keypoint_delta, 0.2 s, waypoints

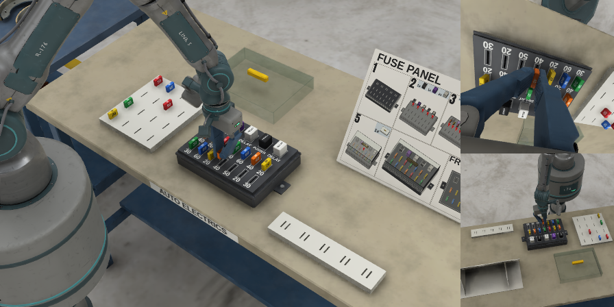R -116 1130 1165, -3 100 3, -76 -4 65, 8. Base. Camera 1221, -6 70 71, 100 8 0

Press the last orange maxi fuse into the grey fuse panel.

R498508500495500506507501495 B501499500
